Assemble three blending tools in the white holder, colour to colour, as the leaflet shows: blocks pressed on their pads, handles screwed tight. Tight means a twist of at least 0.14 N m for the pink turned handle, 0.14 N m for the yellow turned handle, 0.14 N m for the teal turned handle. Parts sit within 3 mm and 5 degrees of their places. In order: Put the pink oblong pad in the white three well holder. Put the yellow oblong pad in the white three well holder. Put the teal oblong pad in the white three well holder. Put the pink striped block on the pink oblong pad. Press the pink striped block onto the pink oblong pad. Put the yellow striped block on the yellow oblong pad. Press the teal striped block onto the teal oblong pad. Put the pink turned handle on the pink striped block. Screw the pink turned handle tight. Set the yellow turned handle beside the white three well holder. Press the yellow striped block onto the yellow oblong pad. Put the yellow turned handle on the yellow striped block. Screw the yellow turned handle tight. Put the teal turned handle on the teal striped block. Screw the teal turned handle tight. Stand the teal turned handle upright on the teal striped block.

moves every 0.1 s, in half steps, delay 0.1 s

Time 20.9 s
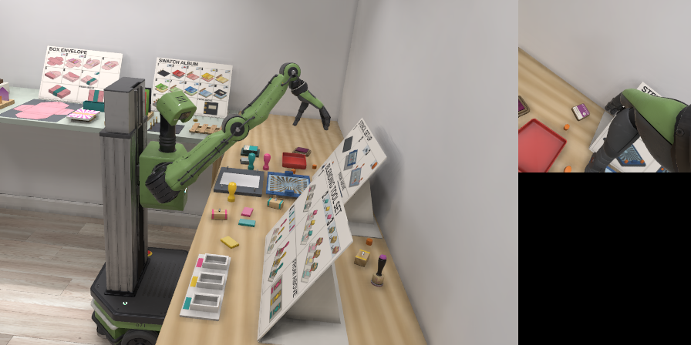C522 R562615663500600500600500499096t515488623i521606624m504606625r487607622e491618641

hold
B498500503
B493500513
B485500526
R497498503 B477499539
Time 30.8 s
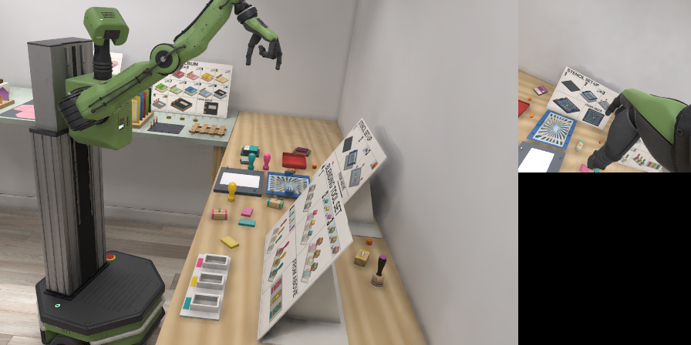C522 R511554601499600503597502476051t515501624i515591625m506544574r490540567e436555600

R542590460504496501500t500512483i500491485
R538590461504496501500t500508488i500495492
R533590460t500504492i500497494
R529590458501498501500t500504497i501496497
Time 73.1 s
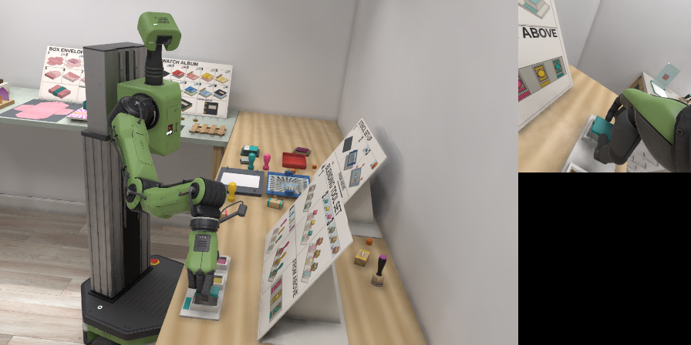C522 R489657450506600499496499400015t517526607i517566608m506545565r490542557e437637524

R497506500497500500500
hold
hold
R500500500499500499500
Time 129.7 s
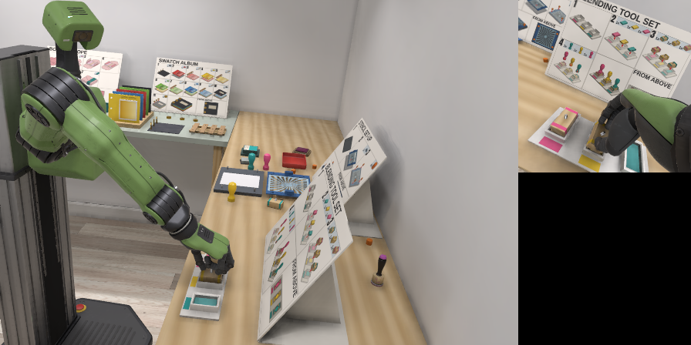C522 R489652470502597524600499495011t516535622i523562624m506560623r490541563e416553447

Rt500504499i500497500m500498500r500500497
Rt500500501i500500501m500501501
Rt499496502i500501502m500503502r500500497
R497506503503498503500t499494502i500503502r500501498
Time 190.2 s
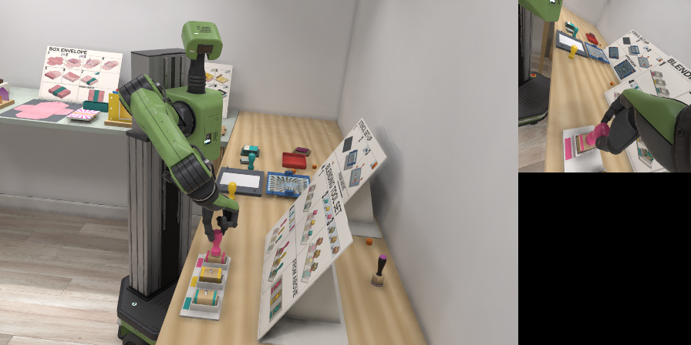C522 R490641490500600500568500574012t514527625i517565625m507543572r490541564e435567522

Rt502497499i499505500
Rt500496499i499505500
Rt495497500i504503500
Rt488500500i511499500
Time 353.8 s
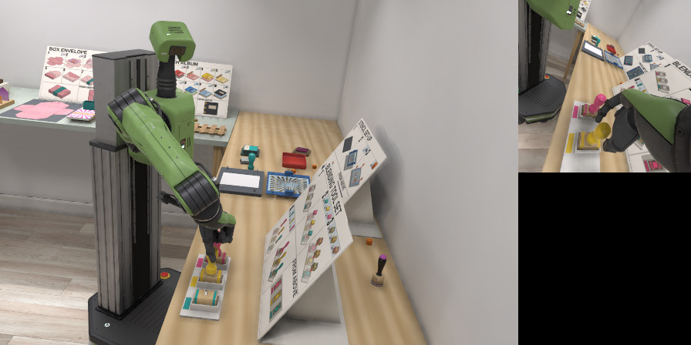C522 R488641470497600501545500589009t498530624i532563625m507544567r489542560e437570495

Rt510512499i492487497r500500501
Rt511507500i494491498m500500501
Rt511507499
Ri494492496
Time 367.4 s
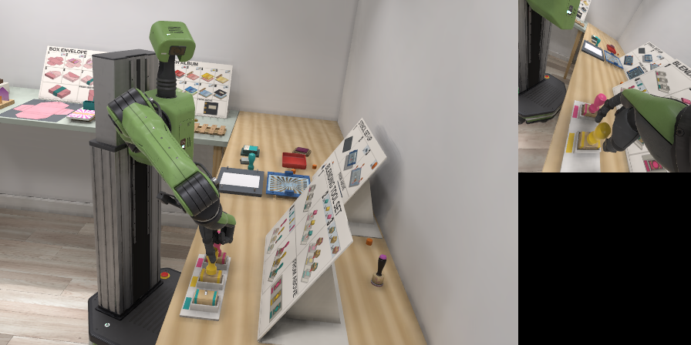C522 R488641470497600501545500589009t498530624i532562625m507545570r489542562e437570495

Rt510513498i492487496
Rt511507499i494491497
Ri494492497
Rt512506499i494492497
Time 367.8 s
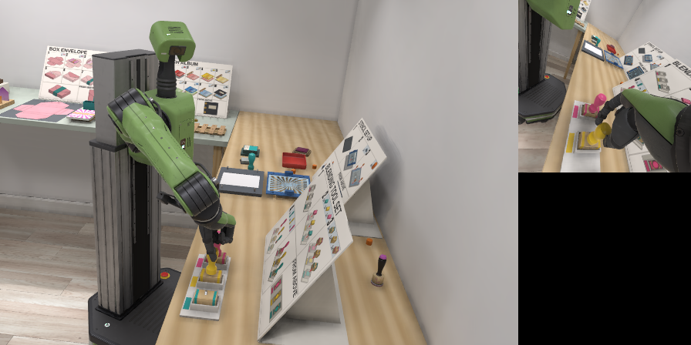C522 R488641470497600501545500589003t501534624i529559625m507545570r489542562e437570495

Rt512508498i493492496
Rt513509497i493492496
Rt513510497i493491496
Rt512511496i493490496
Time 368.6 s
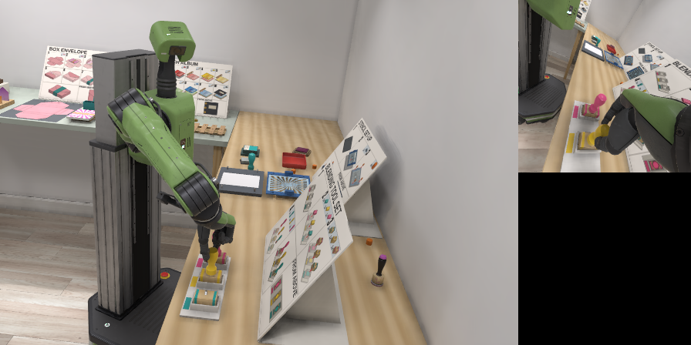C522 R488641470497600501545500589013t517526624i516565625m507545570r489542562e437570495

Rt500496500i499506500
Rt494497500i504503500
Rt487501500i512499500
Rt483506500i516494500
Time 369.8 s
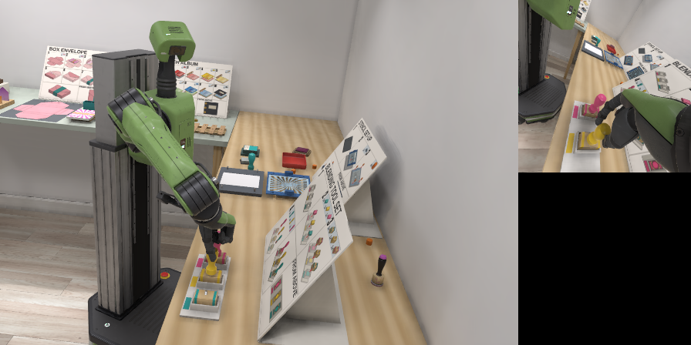C522 R488641470497600501545500589004t502533625i529559625m507545570r489542562e437570495

Rt513508497i493492496
Rt513509497i492492496
Rt513511496i493491496
Rt512512496i494490496
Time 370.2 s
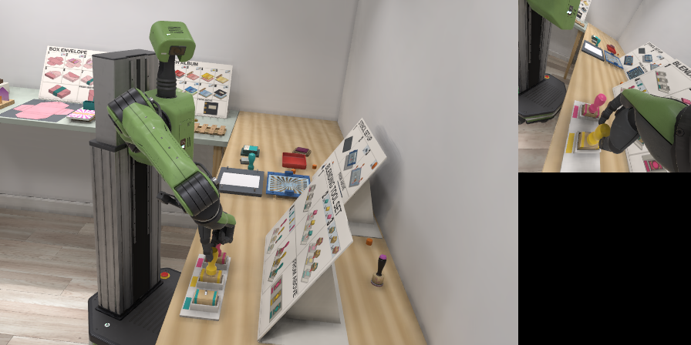C522 R488641470497600501545500589011t508528624i521563625m507545570r489542562e437570495

hold
Rt504500500i496501500
Rt502497499i498504500
Rt501495500i499505500
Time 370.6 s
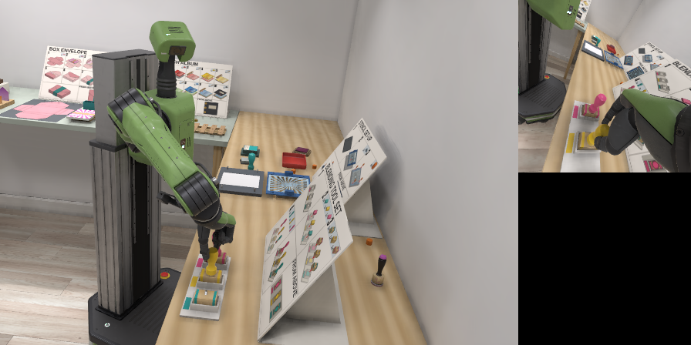C522 R488641470497600501545500589014t516526624i515566625m507545570r489542562e437570495

Rt497497500i502504500
Rt490499500i509501500
Rt484504500i515496500
Rt483508500i515492500
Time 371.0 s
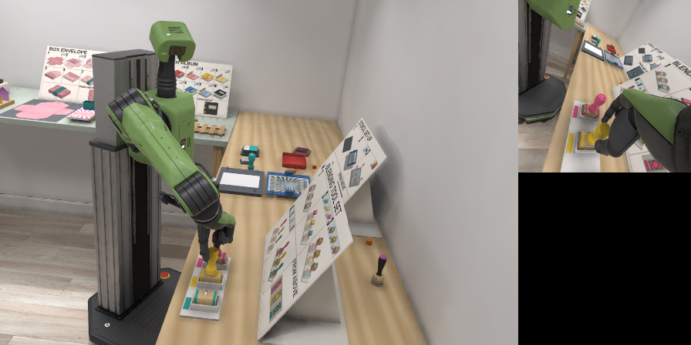C522 R488641470497600501545500589018t508524624i523569625m507545570r489542562e437570495

Rt490509500i509491500
Rt500511500i500490499
Rt508513499i494488497
Rt510512498i492488496
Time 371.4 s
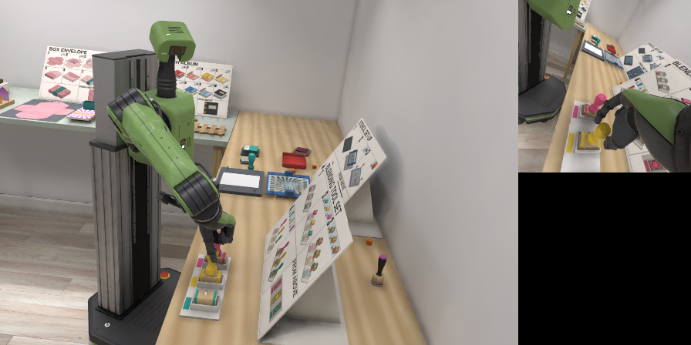C522 R488641470497600501545500589004t499533624i531559625m507545570r489542562e437570495

Rt511507499i494491497
Rt511506499i494492497
Rt512506499i494492497
Rt512508498i493492496
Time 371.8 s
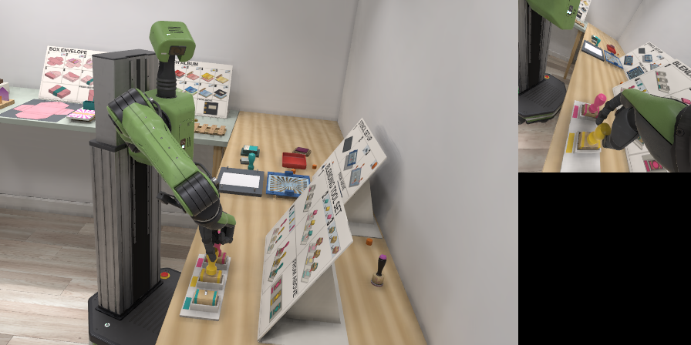C522 R488641470497600501545500589006t503532624i527561625m507545570r489542562e437570495

Rt513509497i493492496
Rt513510497i493491496
Rt513512496i494490496
Rt511513496
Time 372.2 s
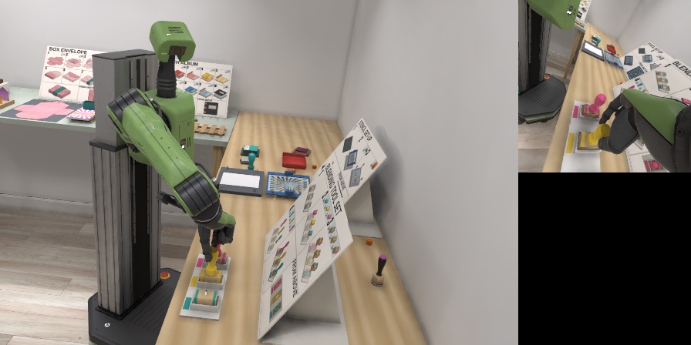C522 R488641470497600501545500589012t510527624i520564625m507545570r489542562e437570495

Ri498488497
Rt502498499i498503500
Rt501495499i499505500
Rt499495500i500505500
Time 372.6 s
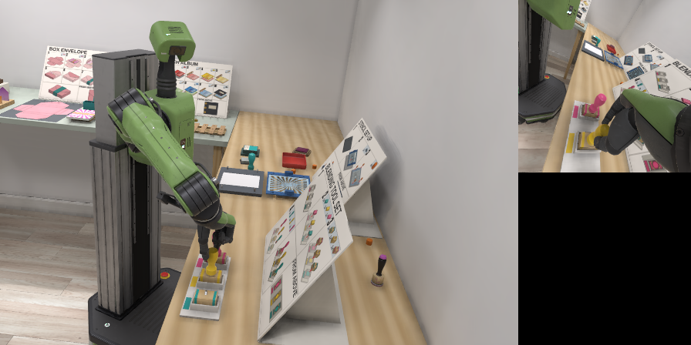C522 R488641470497600501545500589014t517526624i515566625m507545570r489542562e437570495

Rt493498500i506503500
Rt486502500i513498500
Rt482507500i516493500
Rt487509500i512491500
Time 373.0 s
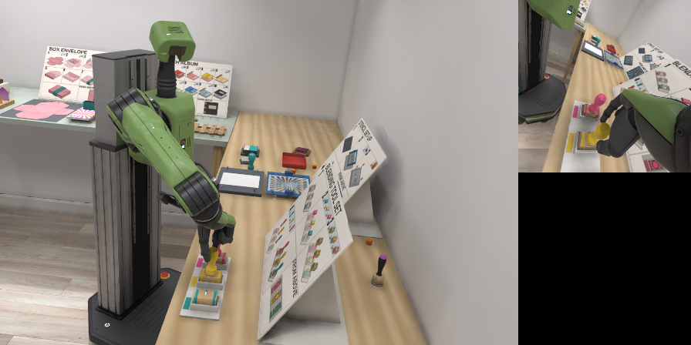C522 R488641470497600501545500589018t507524624i524569625m507545570r489542562e437570495

Rt496510500i503491499
Rt506512500i496489498
Rt510513499i493487497
Rt511507500i494491498
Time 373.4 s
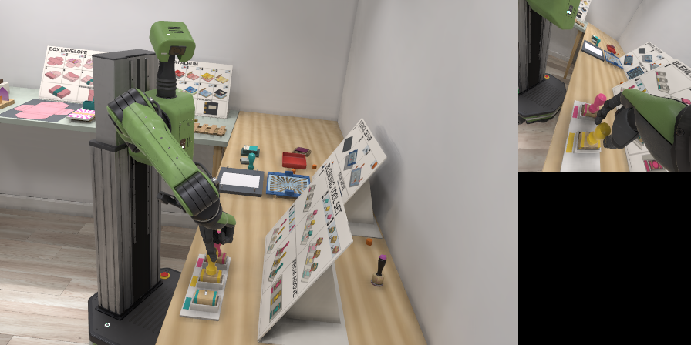C522 R488641470497600501545500589003t500534624i530559625m507545570r489542562e437570495

Ri494492497
Rt511506498i493492496
Rt512507498i493492496
Rt513508497i493492496
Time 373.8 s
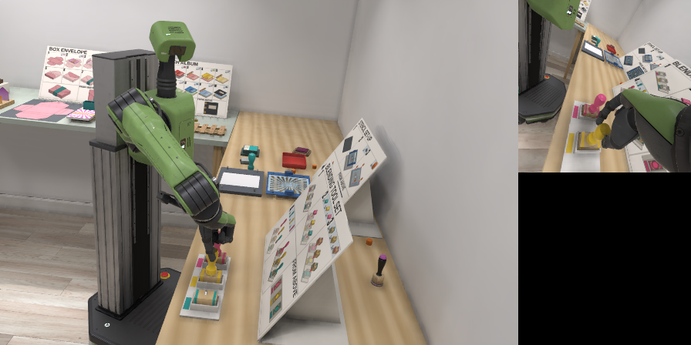C522 R488641470497600501545500589007t504531624i526561625m507545570r489542562e437570495

Rt513510497i493491496
Rt512511496i493490496
Rt511513496i494489496
Rt510514496
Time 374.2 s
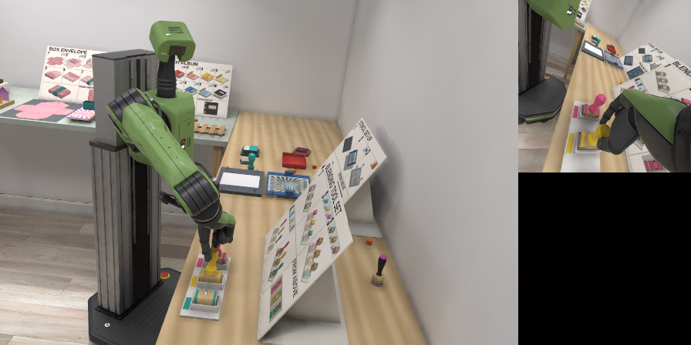C522 R488641470497600501545500589012t511527624i518564625m507545570r489542562e437570495

Rt504500499i498502500
Rt502497499i499505500
Rt500496499i499506500
Rt496497500i503504500
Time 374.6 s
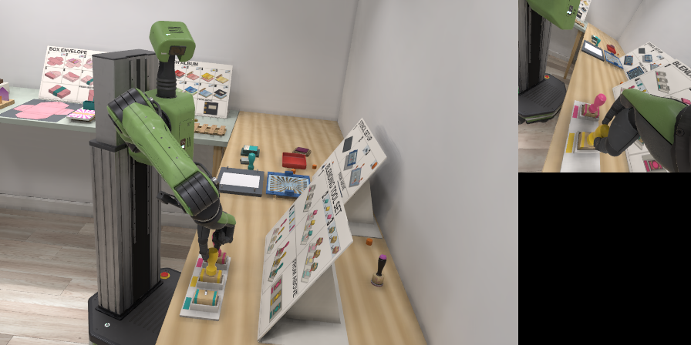C522 R488641470497600501545500589017t517524623i515568625m507545570r489542562e437570495

Rt488500500i510500500
Rt483505500i516495500
Rt484508500i515492500
Rt492509500i507491499
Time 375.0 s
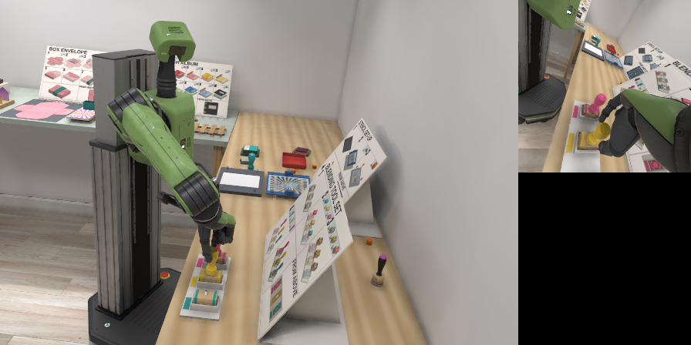C522 R488641470497600501545500589016t503525624i528567625m507545570r489542562e437570495

Rt502511500i498489499
Rt509513499i493487497
Rt512509500
Ri495492497
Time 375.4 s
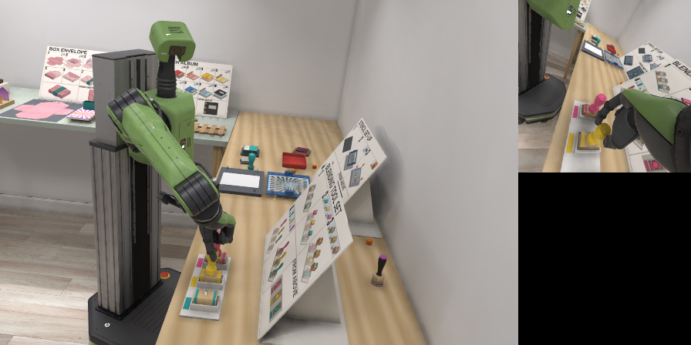C522 R488641470497600501545500589003t501534624i530558625m507545570r489542562e437570495

Rt511507499i494492497
Rt511507498i493492496
Rt512507497i492492496
Rt513509497i492492496
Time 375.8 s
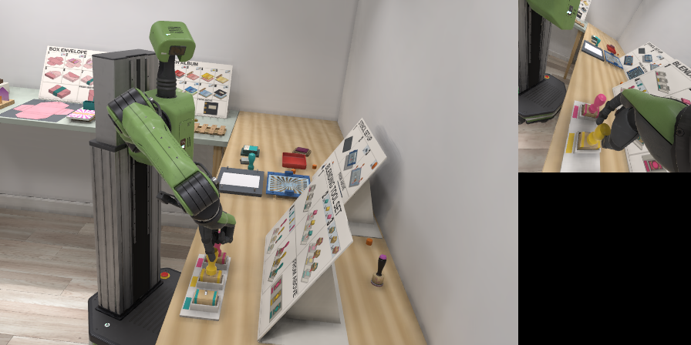C522 R488641470497600501545500589007t503531624i527561625m507545570r489542562e437570495

Rt513510497i493491497
Rt512512496i494490496
Rt511513496
Rt505500500i497501500
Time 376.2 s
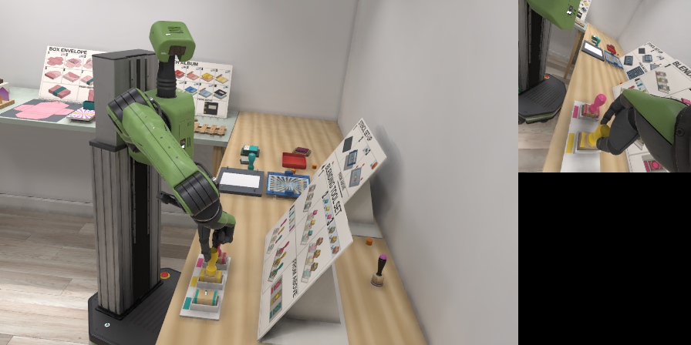C522 R488641470497600501545500589013t513527624i517564625m507545570r489542562e437570495

Rt503498500i499503500
Rt501496500i499505500
Rt498496500i500504500
Rt491498500i507502500
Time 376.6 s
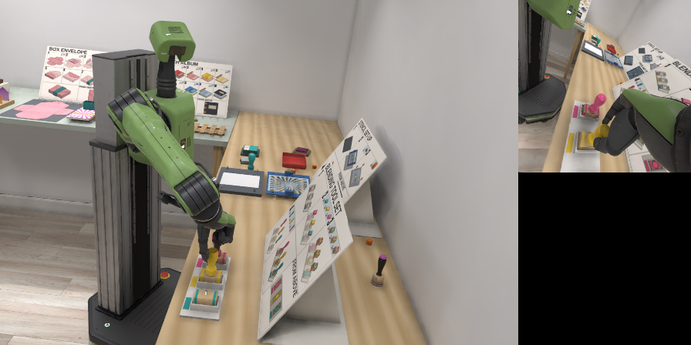C522 R488641470497600501545500589017t517524624i515568625m507545570r489542562e437570495

Rt485503500i514497500
Rt483508500i516492500
Rt489509500i511491500
Rt498510500i502490499
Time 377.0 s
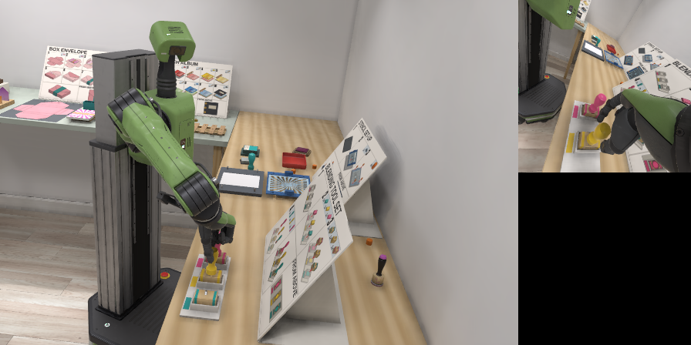C522 R488641470497600501545500589013t500527624i530565625m507545570r489542562e437570495

Rt507512499i495488497
Rt510513498i492488496
Rt511507499i494492497
Ri494492497
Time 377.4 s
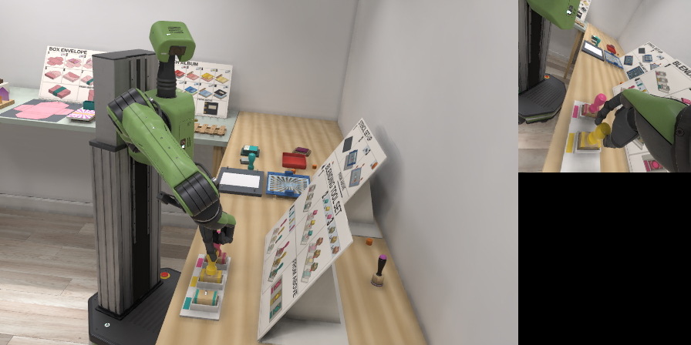C522 R488641470497600501545500589002t500535624i530559625m507545570r489542562e437570495

Rt512506499i494492497
Rt512508498i493492496
Rt513509497i493492496
Rt513510496i493491496
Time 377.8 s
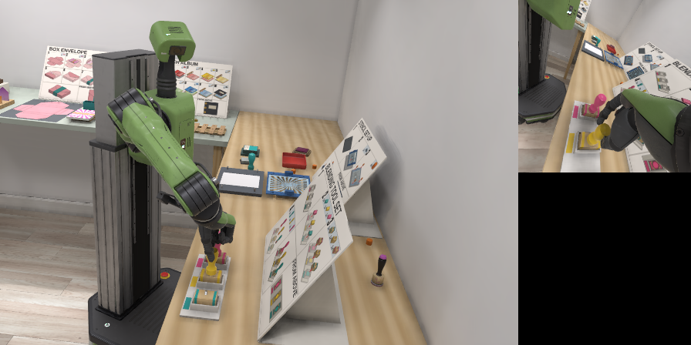C522 R488641470497600501545500589008t505530624i525562625m507545570r489542562e437570495

Rt512511496i493490496
Rt511513496
Ri497489497
Rt503499499i497503500
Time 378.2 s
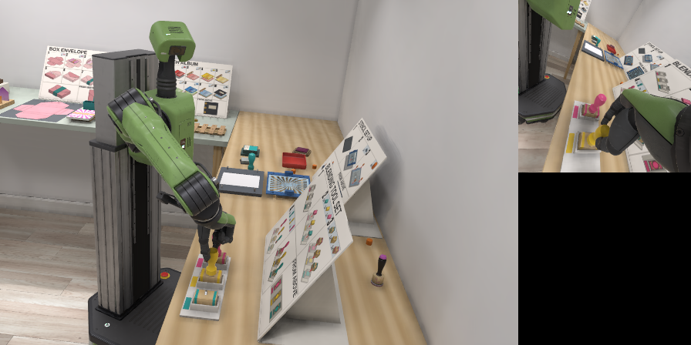C522 R488641470497600501545500589013t515527624i517564625m507545570r489542562e437570495

Rt501496499i498505500
Ri499505500
R500502500t495497500i505503500
Rt487501501i511499500
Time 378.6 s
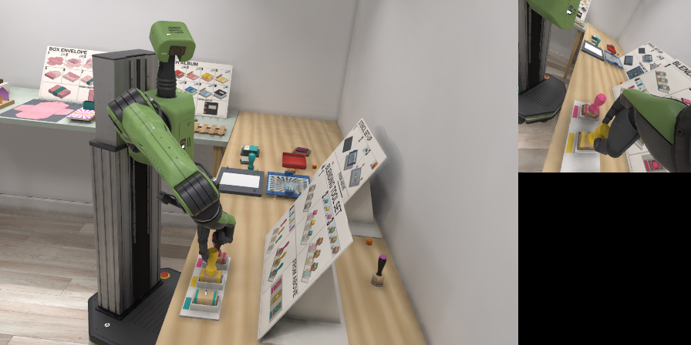C522 R488641470497600501545500589019t516523623i516570625m507545570r489542562e437570495

Rt483506501i516494500
Rt485508500i514492500
Rt494510499i506491499
Rt504512499i497489498
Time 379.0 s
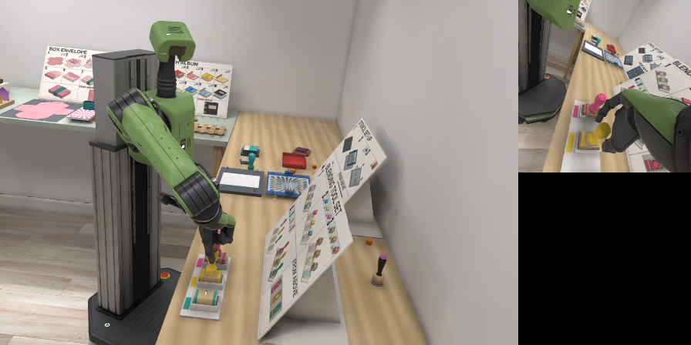C522 R488641470497600501545500589010t498529624i532564625m507545570r489542562e437570495

Rt510513499i493487497
Rt511508500i493491498
Ri494492497
Rt511507499i494492497
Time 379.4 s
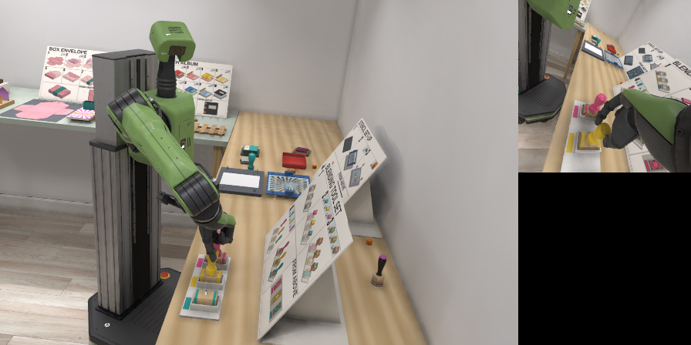C522 R488641470497600501545500589003t501534624i529559625m507545570r489542562e437570495

Rt512507498i494492496
Rt513508497i493492496
Rt513509497i492492496
Rt513511496i493491496
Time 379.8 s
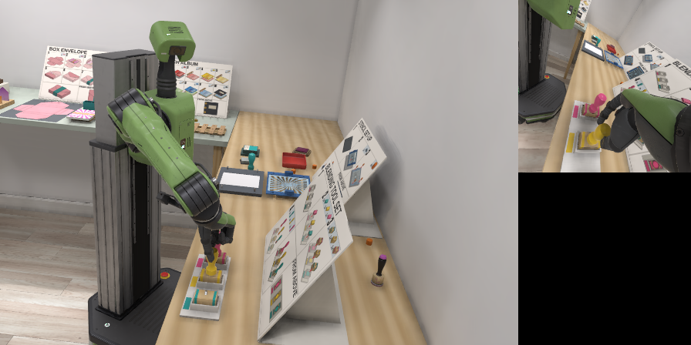C522 R488641470497600501545500589009t506529624i524562625m507545570r489542562e437570495

Rt512512496i494489496
Rt510513496
Rt504500500i497501500
Rt502497499i498504500
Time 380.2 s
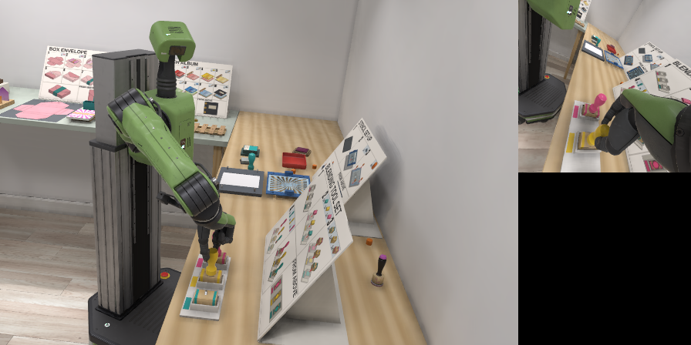C522 R488641470497600501545500589013t516527624i516564625m507545570r489542562e437570495

Rt501496500i499505500
Rt497497500i502504500
Rt490499500i509501500
Rt484504500i515496500
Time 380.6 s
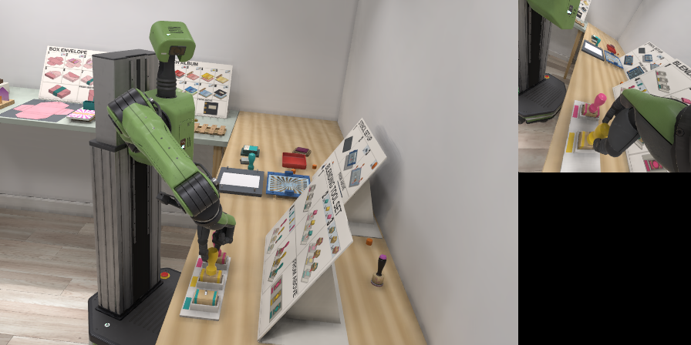C522 R488641470497600501545500589019t515523624i516570625m507545570r489542562e437570495

Rt483508500i515492500
Rt490509500i509491500
Rt500511500i500490499
Rt508513499i494488497
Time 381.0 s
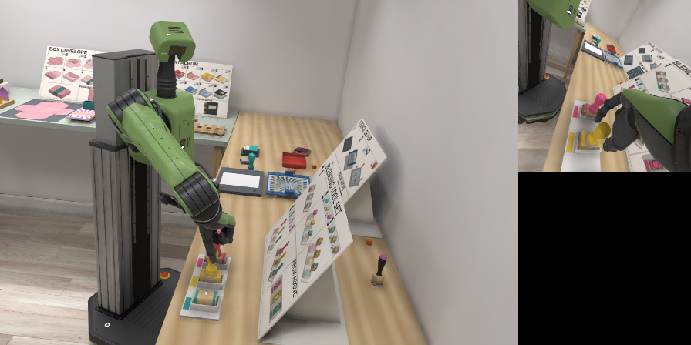C522 R488641470497600501545500589005t498532624i532560625m507545570r489542562e437570495

Rt510512498i492488496
Rt511507499i494491497
Rt511506499i494492497
Rt512506499i494492497
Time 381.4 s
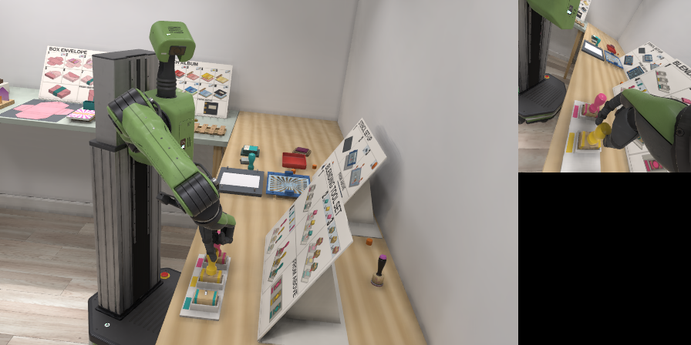C522 R488641470497600501545500589004t502533624i529560625m507545570r489542562e437570495

Rt512507498i493492496
Rt513508497i493492496
Rt513510497i493491496
Rt512512496i493490496
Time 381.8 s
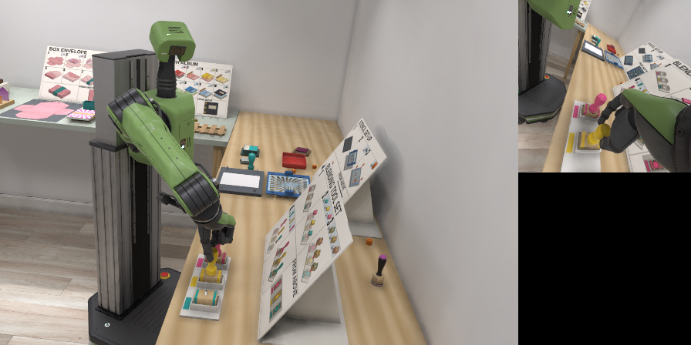C522 R488641470497600501545500589010t507528624i523563625m507545570r489542562e437570495

Rt511513496
Ri498489497
Rt503499499i498503500
Rt501496499i499506500
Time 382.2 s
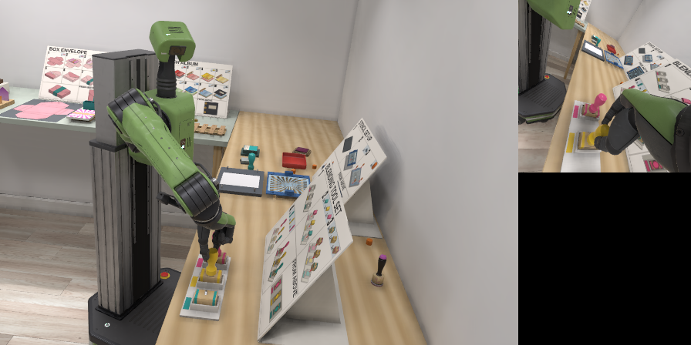C522 R488641470497600501545500589013t517527624i516565625m507545570r489542562e437570495

Rt498495500
Rt493497500i506502500
Rt486502500i513498500
Rt483507500i516493500
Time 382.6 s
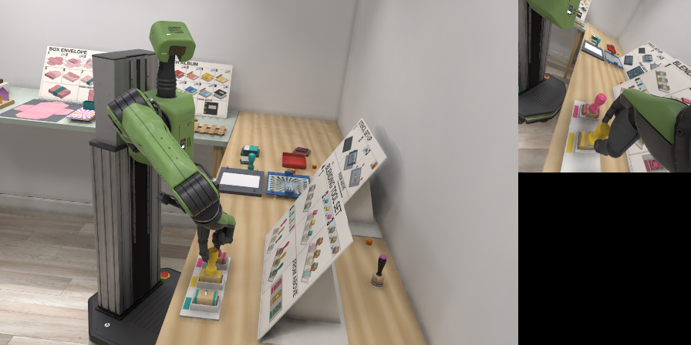C522 R488641470497600501545500589019t510523624i521569625m507545570r489542562e437570495

Rt487509500i512491500
Rt496510500i503491499
Rt506512500i496489498
Rt510513499i492487497
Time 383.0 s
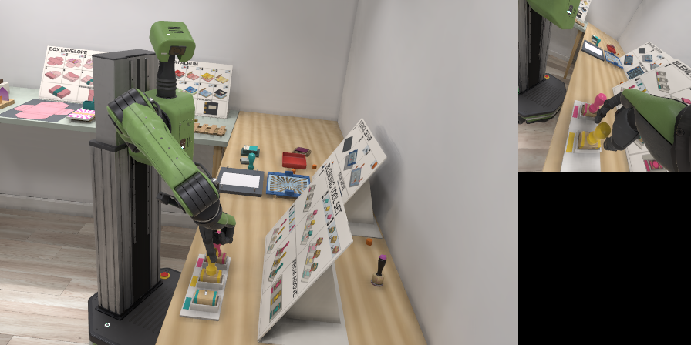C522 R488641470497600501545500589005t499532624i531560625m507545570r489542562e437570495

Rt511507500i494491498
Ri494492497
Rt511506498i494492496
Rt512507498i494492496
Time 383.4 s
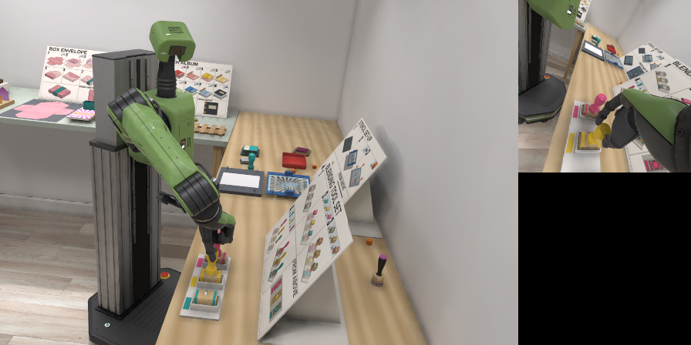C522 R488641470497600501545500589005t502533625i528560625m507545570r489542562e437570495

Rt513508497i493492496
Rt513510497i493492496
Rt513511496i493491496
Rt511513496i494489496
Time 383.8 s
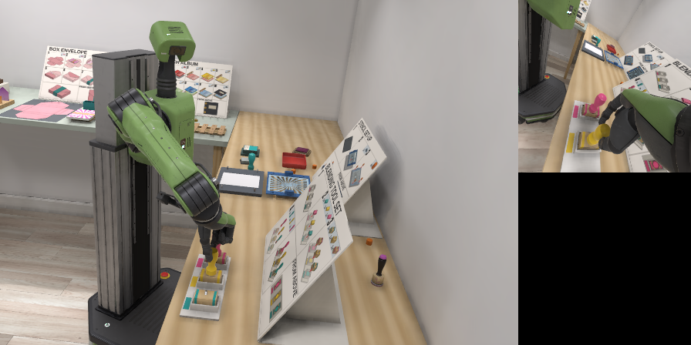C522 R488641470497600501545500589011t509528624i521564625m507545570r489542562e437570495

Rt509513496
Rt503500499i497502500
Rt502497500i499505501
Rt500496500
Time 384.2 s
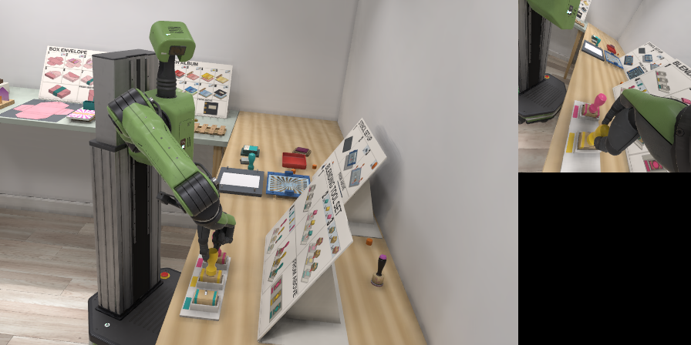C522 R488641470497600501545500589014t516526624i515566625m507545570r489542562e437570495

Rt496497500i503503500
Rt488500500i510500500
Rt483505500i515495500
Rt484508500i515492500
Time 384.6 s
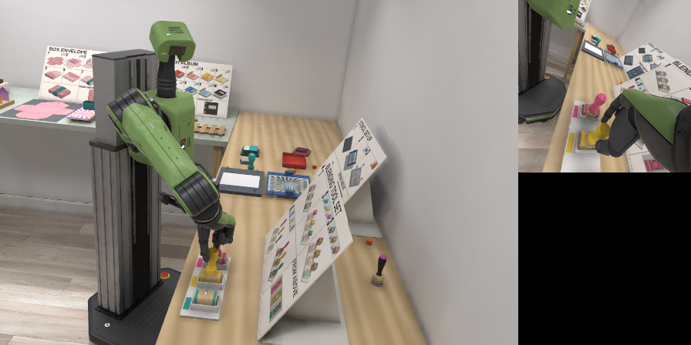C522 R488641470497600501545500589018t509523624i521569625m507545570r489542562e437570495

Rt493509500i508491499
Rt503511499i499490498
Rt509513499i493488497
Rt511508499i493490497
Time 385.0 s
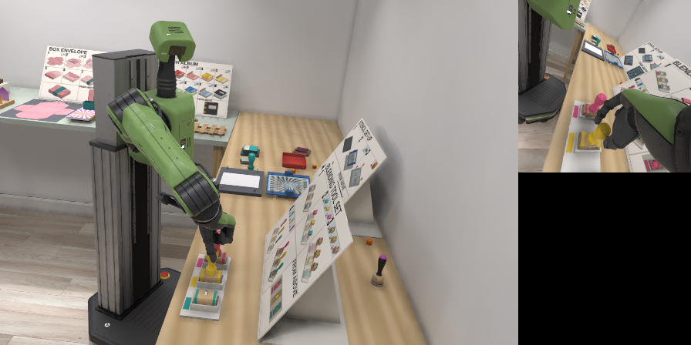C522 R488641470497600501545500589003t500534624i531559624m507545570r489542562e437570495

hold
Rt511506499i494492497
Rt511507498i493492496
Rt512508498i493492496
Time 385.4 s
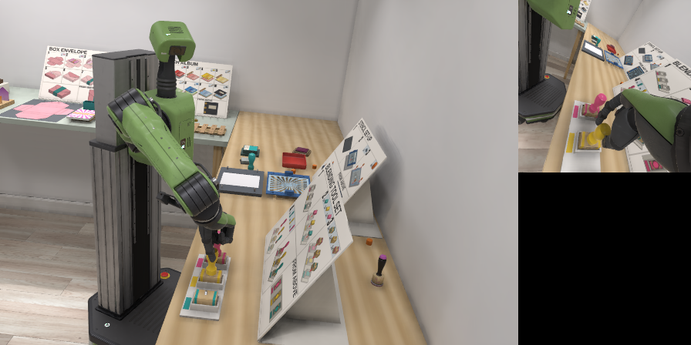C522 R488641470497600501545500589005t502532624i528560625m507545570r489542562e437570495

Rt513509497i493492496
Rt513511497i493491497
Rt513512496i494490496
Ri496489497
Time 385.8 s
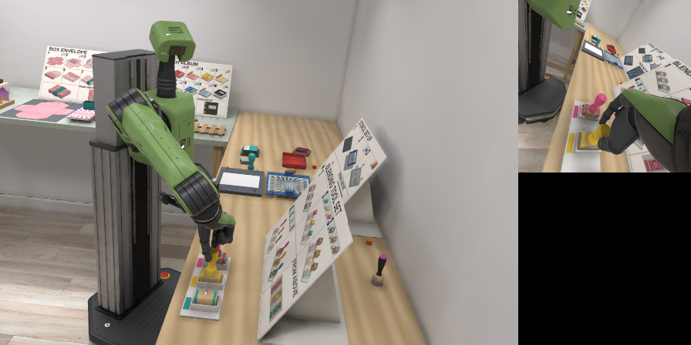C522 R488641470497600501545500589012t510527624i520564625m507545570r489542562e437570495

Rt505500499i497501500
Rt502498500i498503500
Rt501495500i499505500
Rt498496500i500504500
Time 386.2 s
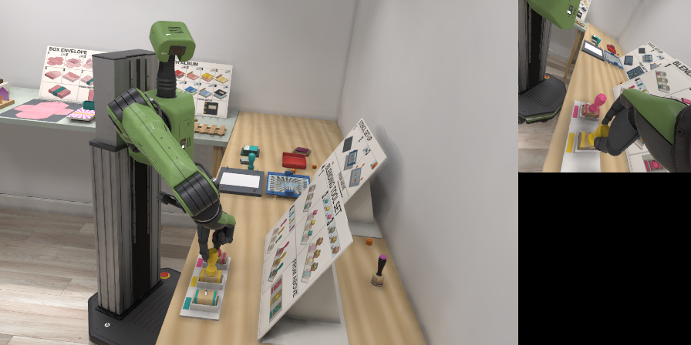C522 R488641470497600501545500589016t517525624i515567625m507545570r489542562e437570495

Rt491498500i507502500
Rt485503500i514497500
Rt483508500i516493500
Rt489509500i511491500
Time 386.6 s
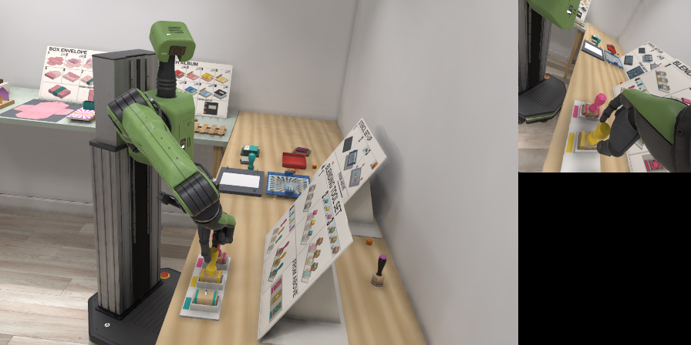C522 R488641470497600501545500589018t506524624i525568625m507545570r489542562e437570495

Rt498511500i502490499
Rt507512499i495488497
Rt510513498i492487496
Rt511507499i494491497
